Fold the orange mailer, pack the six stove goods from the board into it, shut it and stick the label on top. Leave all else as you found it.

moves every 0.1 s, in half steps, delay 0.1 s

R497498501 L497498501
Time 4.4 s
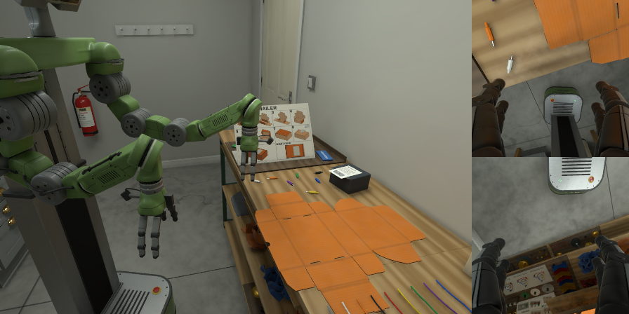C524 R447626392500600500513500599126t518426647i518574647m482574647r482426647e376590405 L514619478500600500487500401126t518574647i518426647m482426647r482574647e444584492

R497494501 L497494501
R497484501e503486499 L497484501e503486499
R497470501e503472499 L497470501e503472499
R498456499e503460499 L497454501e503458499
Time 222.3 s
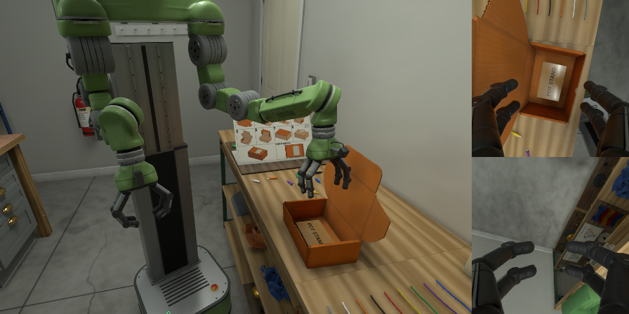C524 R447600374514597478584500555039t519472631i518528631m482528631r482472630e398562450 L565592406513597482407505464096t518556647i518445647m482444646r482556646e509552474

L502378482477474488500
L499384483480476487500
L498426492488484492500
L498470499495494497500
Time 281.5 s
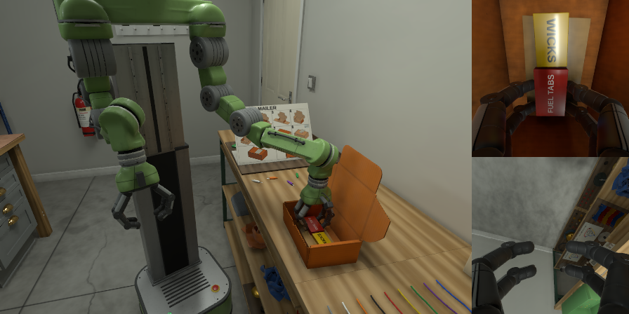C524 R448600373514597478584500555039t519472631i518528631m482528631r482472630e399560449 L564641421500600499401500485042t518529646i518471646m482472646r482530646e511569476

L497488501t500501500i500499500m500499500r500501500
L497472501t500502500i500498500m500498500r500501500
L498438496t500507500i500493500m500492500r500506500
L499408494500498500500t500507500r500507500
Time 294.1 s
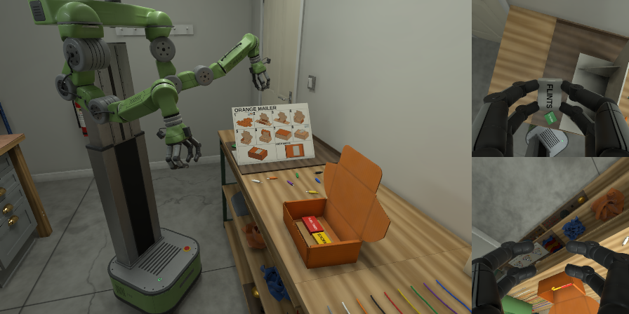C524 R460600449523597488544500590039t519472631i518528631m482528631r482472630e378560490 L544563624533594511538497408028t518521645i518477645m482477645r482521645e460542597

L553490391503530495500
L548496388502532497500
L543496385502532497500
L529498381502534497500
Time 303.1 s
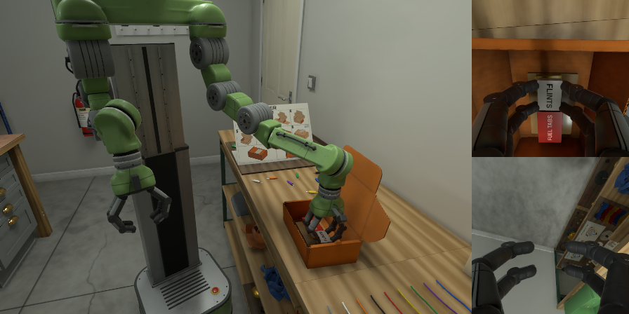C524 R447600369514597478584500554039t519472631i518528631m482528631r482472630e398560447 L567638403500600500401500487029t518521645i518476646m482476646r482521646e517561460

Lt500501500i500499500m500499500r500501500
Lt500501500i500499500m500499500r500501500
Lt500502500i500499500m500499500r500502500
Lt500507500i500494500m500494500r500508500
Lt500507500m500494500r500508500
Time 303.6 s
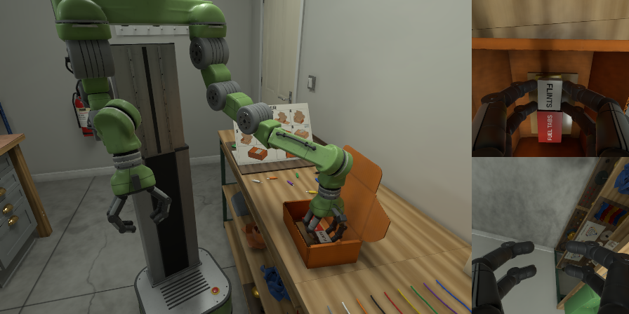C524 R447600370514597478584500554039t519472631i518528631m482528631r482472630e398560447 L567638403500600500401500487035t518525646i518474646m482473646r482524646e517561460

Li500496500m500496500
Lt500502500
L499492502t500501501
L498480503
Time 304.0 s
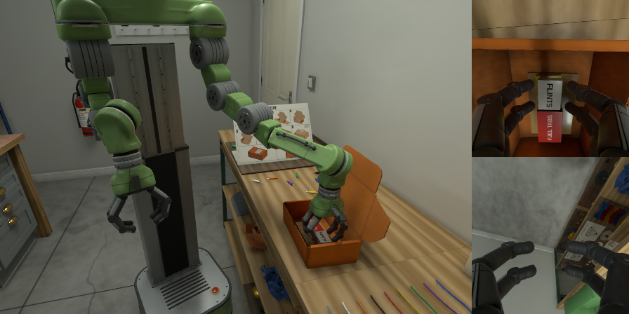C524 R447600370514597478584500554039t519472631i518528631m482528631r482472630e398560447 L567638403500600500401500487046t518531646i518469646m482469646r482531646e517561460

L497460505
L495436508
L495412508497498501500e492488512
L496398507494494498500
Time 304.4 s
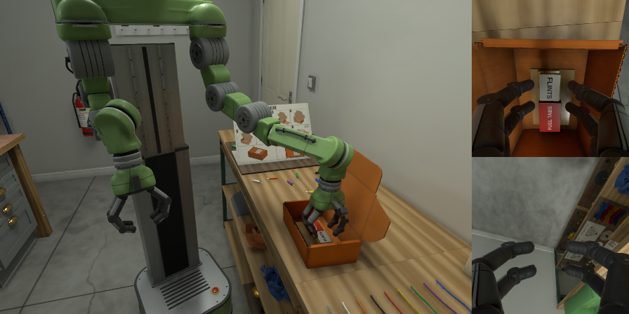C524 R447600369514597478584500554039t519472631i518528631m482528631r482472630e398560447 L567628403501600499401501487047t518531647i518469646m482469646r482532646e515560463

L497390505492488495500r500500501
L498388499487484491500
L500384496482480491500
L506380494480478490500
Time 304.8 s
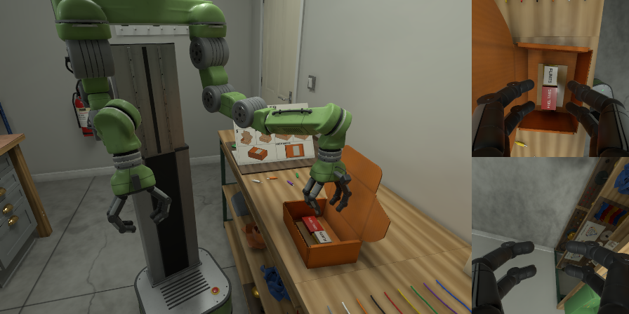C524 R447600370514597478584500554039t519472631i518528631m482528631r482472630e399560447 L566606403506599490403504478047t518531647i518469646m482469646r482532647e512556467

L506378494480476490500
L502380494479476489500
L500382493479478489500e492472505
L504384493480478487500e497474498
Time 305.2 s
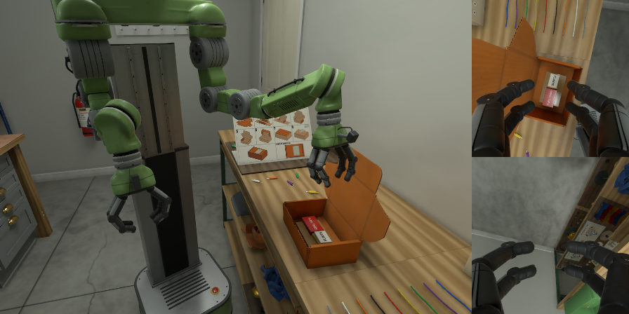C524 R447600370514597478584500554039t519472631i518528631m482528631r482472630e399560447 L568581401517596477408507461047t518531647i518469646m482469646r482532647e510549469

L506410494485482490500
L501454498
hold
hold
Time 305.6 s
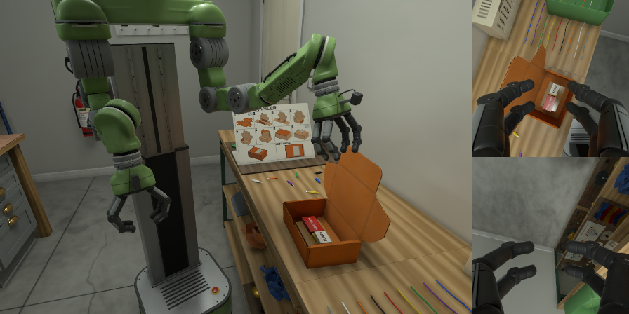C524 R447600370514597478584500554039t519472631i518528631m482528631r482472630e399560447 L568566400524593471413507451047t518531647i518469646m482469646r482532647e510546469

hold
hold
hold
L498500503
hold
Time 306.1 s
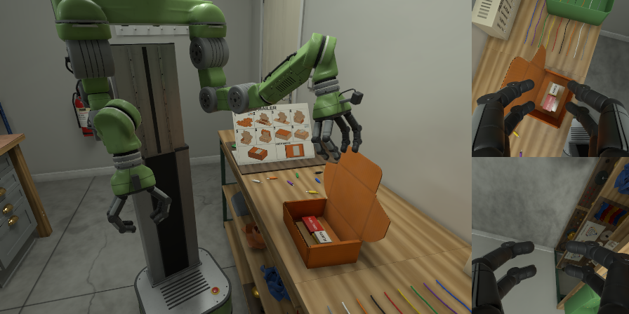C524 R447600370514597478584500554039t519472631i518528631m482528631r482472630e399560447 L569567400524593471413507451047t518531647i518469646m482469646r482532647e510546469

hold
hold
B499500502
B496500509
B492499518
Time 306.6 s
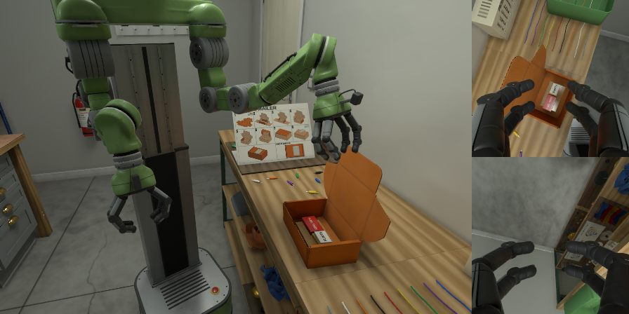C524 R448601370514597478584500554039t519472631i518528631m482528631r482472630e399560447 L569567402524593472413508451047t518531647i518469646m482469646r482532647e510546470

B488499528
B484498538
B480498547
B476497555
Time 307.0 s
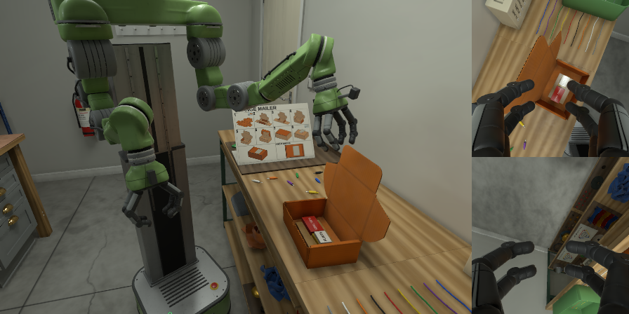C524 R457600378516597480578500563039t519472631i518528631m482528631r482472630e400560450 L574567422527593474419508442047t518531647i518469646m482469646r482532647e508546484

B473497563
B471496569
B469495574
B467495578
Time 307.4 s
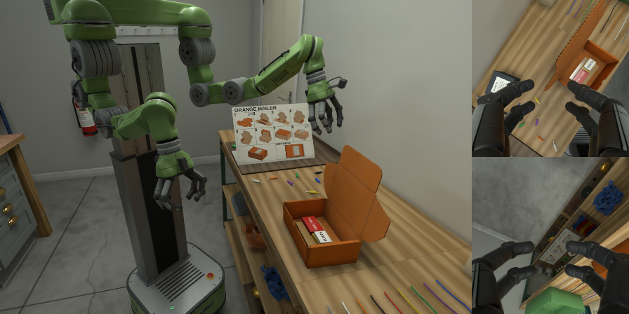C524 R471600395520597483564500577039t519472631i518528631m482528631r482472630e402560454 L578567462532593480432507427047t518531647i518469646m482469646r482532647e501546509

B465495582
B465494584
B464494585
B464495585
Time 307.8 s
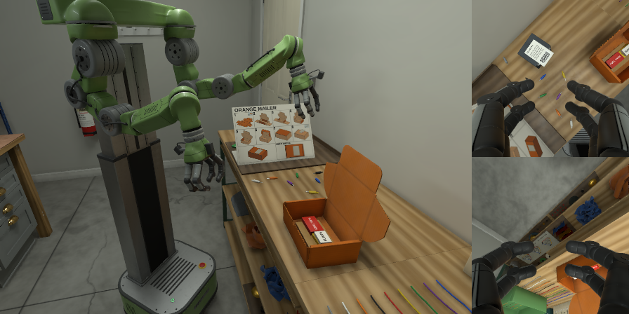C524 R484600420523597488544500590039t519472631i518528631m482528631r482472630e402560461 L572567510536593488451507413047t518531647i518469646m482469646r482532647e486546538

B465495583
B467495580
B468495575
B470496570
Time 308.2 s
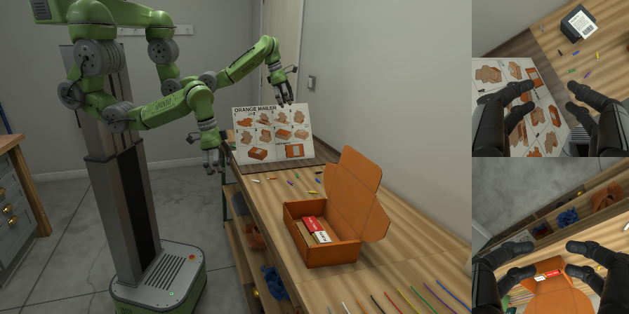C524 R491600447525597494522500598039t519472631i518528631m482528631r482472630e402560467 L555567554537593496473507404047t518531647i518469646m482469646r482532647e465546561

B473496564
B476497557
B479497549
B483498540
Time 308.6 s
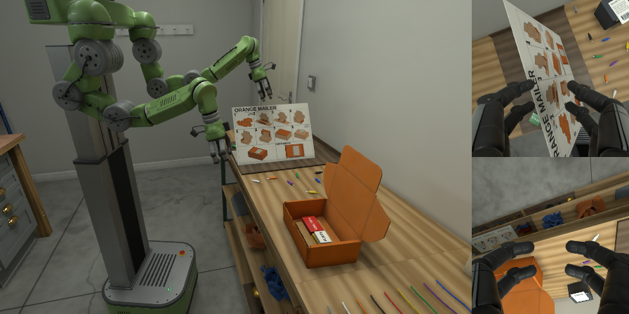C524 R491600466526597498505500600039t519472631i518528631m482528631r482472630e401560471 L537567583538593503489507401047t518531647i518469646m482469646r482532647e447546575

B487499531
B491499521
B496499511
hold
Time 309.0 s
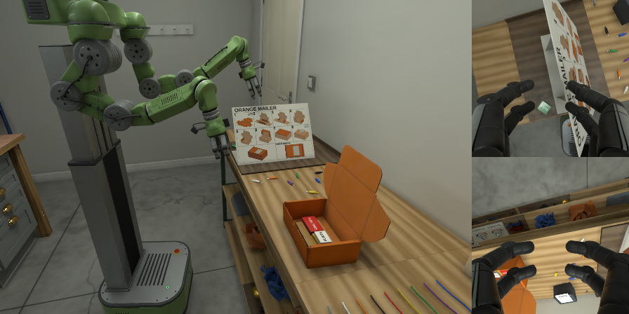C524 R490600474526597500499500600039t519472631i518528631m482528631r482472630e400560473 L528567594537593505496507400047t518531647i518469646m482469646r482532647e439546579

hold
hold
hold
hold
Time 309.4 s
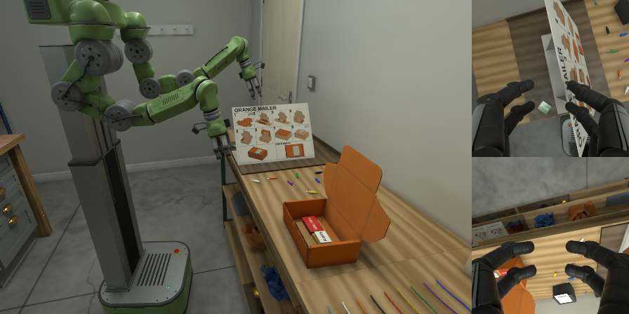C524 R491600473526597500499500600039t519472631i518528631m482528631r482472630e400560473 L529567593537593505496508400047t518531647i518469646m482469646r482532647e439546579

L497484534511522502500t500503500i500496501m500497501r500503500
L502472568523544505500t500509500i500491501m500491501r500509500
L493470586527554506500t500512500i500488500m500488500r500512500
L475480584526554507500
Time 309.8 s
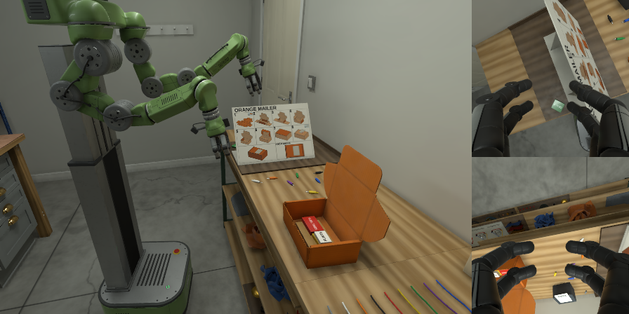C524 R491600473526597500499500600039t519472631i518528631m482528631r482472630e400560473 L529563604536593508471519406061t518539647i518462647m482462647r482539647e442544584

L449496584523550512500
L429516578519542515500
L426554548513528518500i500499500
Re503500499 L438588515504516519500e471552501
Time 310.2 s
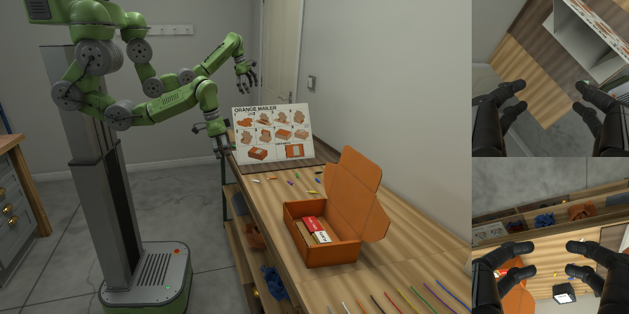C524 R491600474526597500498500600039t519472631i518528631m482528631r482472630e400560473 L517567620530595510443527423071t518544647i518457646m482456646r482544647e436547589

L457608489497508519500
L472612477494502520500
L475612472493500519500
L473612471494500517500
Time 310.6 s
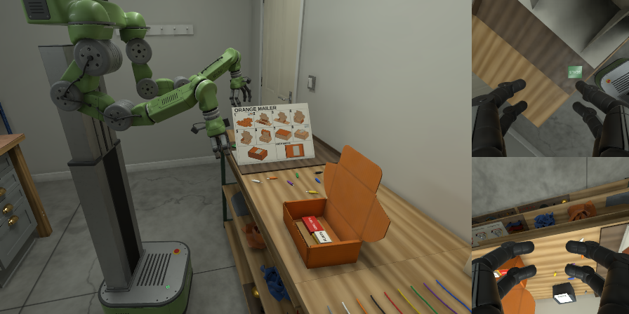C524 R491600473526597500499500600039t519472631i518528631m482528631r482472630e400560473 L509590616517598506437516424071t518544647i518456647m482456646r482544647e432557587

L473616471494500517500
Re502500501 L475616472494500517500e494544491
L475616472492500516500e497542493
Re503502499 L476610475493500515500e495538492
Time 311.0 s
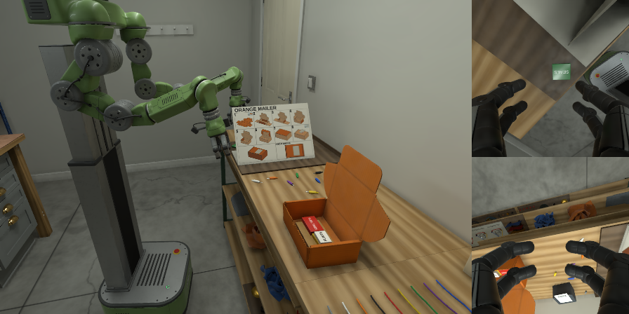C524 R491600473526597500498500600039t519472631i518528631m482528631r482472630e400561473 L504615611504600501436504424071t518544647i518456647m482456646r482544647e430566585

L483570482496500509500
L493524493
L497500498
hold
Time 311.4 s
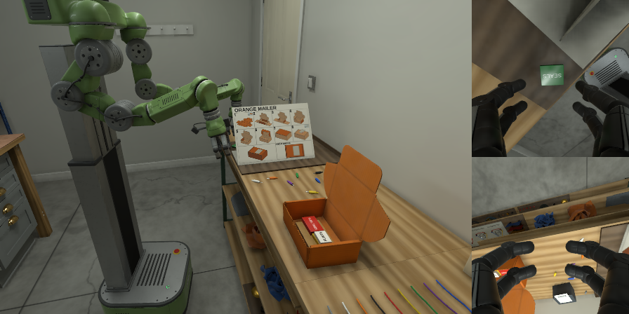C524 R491600473526597500499500600039t519472631i518528631m482528631r482472630e400561473 L502624609500600500435500424071t518544647i518456647m482456646r482544647e429569584

hold
hold
L503536495500494500500t500498500i500503500m500503500r500497500
L506572490500488500500t500490499i500514499m500514499r500486498
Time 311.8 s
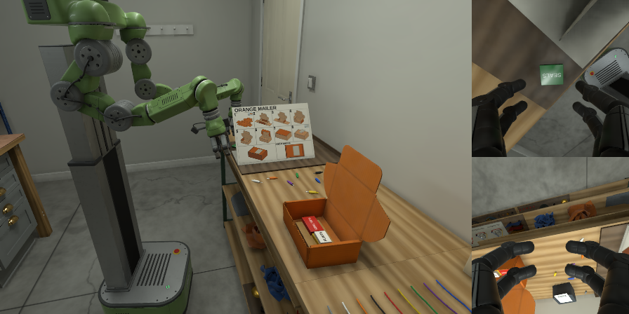C524 R491600473526597500499500600039t519472631i518528631m482528631r482472630e400561473 L502626608500600500437500423071t518544647i518457647m482457646r482544647e429570584

L504588491500490500500t500497500i500504500m500504500r500497500
L503578495501494498500t500501500i500499500m500499500r500501500
L499558497
L498534499t500502500
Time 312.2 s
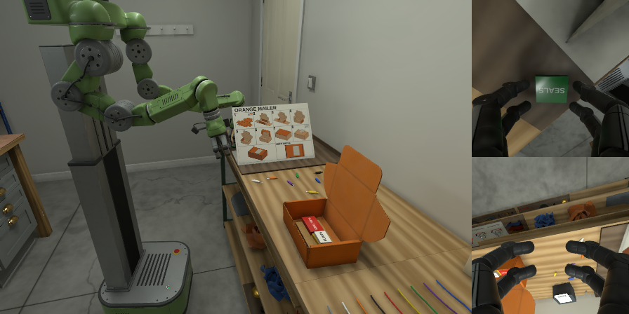C524 R491600473526597500499500600039t519472631i518528631m482528631r482472630e400561473 L503642607499600500441499419065t518541647i518460646m482460646r482540647e430574584

L497514498
hold
Lr500501500
hold
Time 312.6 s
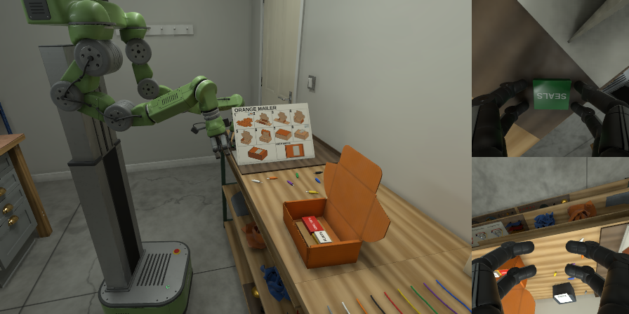C524 R491600473526597500499500600039t519472631i518528631m482528631r482472630e400561473 L503644607500600500441500419066t518541647i518459646m482459646r482540646e430575584

hold
L499502497r500502500
L498506496i500499500
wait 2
Lr500503501
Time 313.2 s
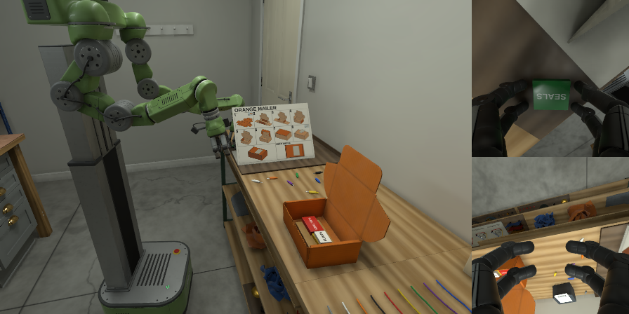C524 R491600473526597500499500600039t519472631i518528631m482528631r482472630e400561473 L503644607500600500441500420067t518541647i518459646m482459646r482540646e430575584

hold
Lt500497500i500503501m500503501r500498501
Lt500495500i500505500m500505500r500495500
Lt500495500
Lt500495500i500505500m500505500r500495500
Lt500495500i500505500m500505500r500495500
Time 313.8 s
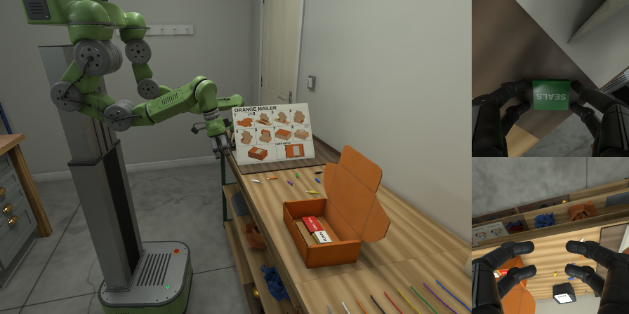C524 R491600473526597500499500600039t519472631i518528631m482528631r482472630e400561473 L503644607500600500441500420059t518536647i518461646m482462646r482539646e430575584

Lt500495500i500505500m500505500
Lt500495500i500505500m500505500r500495500
Lt500495500i500505500m500505500
Lt501500500i500500501m500505500r500495500
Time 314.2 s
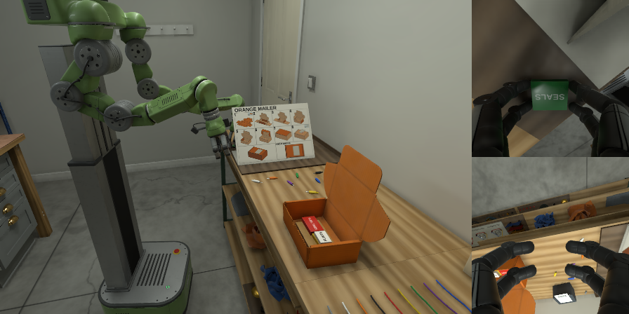C524 R491600473526597500499500600039t519472631i518528631m482528631r482472630e400561473 L503644607500600500441500420053t518533647i518464646m482465646r482535646e430575584

Lt500500499m500500501r500495501
L498506499t500499500i500501500m500501500r500500501
Lt500491498i500511498m500511498r500490498
Lt500483496i500522494m500522494r500480495
Lt500479494i500529492m500529491r500472492
Lm500527492r500474493
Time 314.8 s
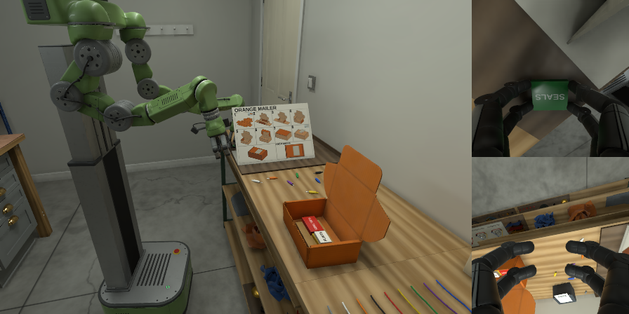C524 R491600473526597500499500600039t519472631i518528631m482528631r482472630e400561473 L503644607500600500441500420049t519531646i518466646m482467646r482533646e430575584

Lt500481495i500527493
Lm500526493
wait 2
L496500500
L496494500
L497486498
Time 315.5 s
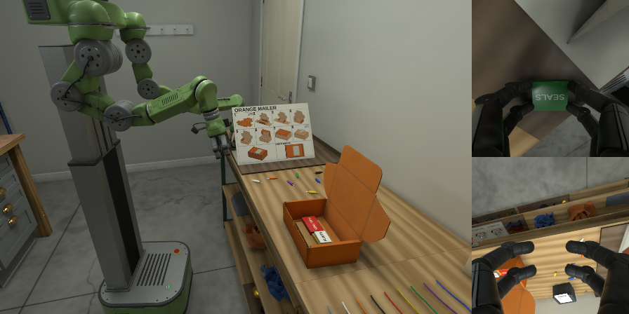C524 R491600473526597500499500600039t519472631i518528631m482528631r482472630e400561473 L503644607500600500441500420048t519531646i518467646m482468646r482532646e429575584

L498476499
L497470501
L499468502
L498480499
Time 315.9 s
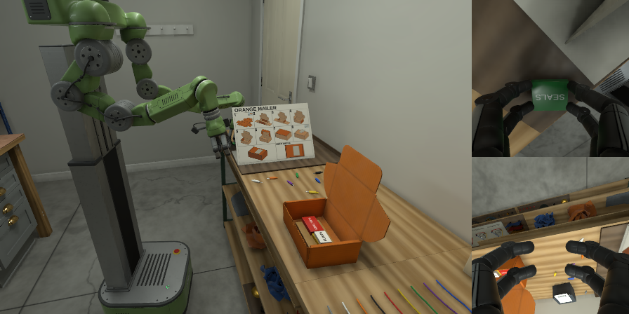C524 R491600473526597500499500600039t519472631i518528631m482528631r482472630e400561473 L503639607501600500441500420048t519531646i518467646m482468646r482532646e429573583

hold
hold
hold
L496458509
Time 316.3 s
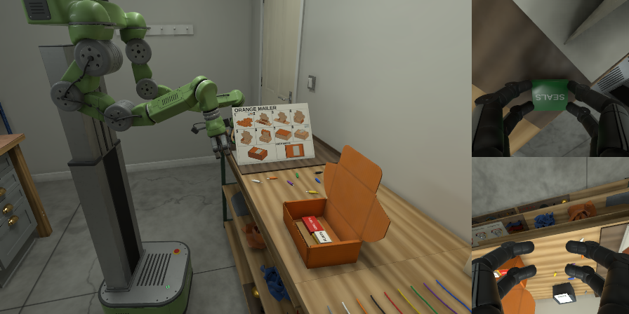C524 R491600473526597500499500600039t519472631i518528631m482528631r482472630e400561473 L503638607500600500441500419048t519531646i518467646m482468646r482532646e429573583

L496416517501500498500
L503396521502500494500
L510398521503500492500e509470508
L515398524505500489500e511474509
